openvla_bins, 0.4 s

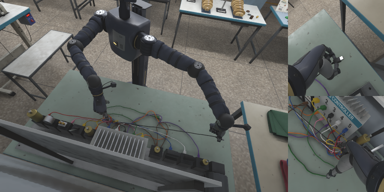R -229 94 868, 9 41 91, 8 91 -42, 71, tips 15 -12 123, 16 104 124, 6 43 74, -10 41 66, -22 40 59. L 446 260 830, 0 91 41, -33 39 -86, 5, tips 17 -33 107, 18 -60 109, 7 -45 62, -10 -43 55, -22 -42 50. Base. Camera 862, 5 -57 -82

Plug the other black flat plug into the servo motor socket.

129 123 121 128 128 128 179 128 128 128 127 123 129 128 128 128 128 128 128 128 128 128 128 128 128 128 128 128 0 128 128 128 128 128 128 128 128 128 128 128 128 128 128 128 128 128 128
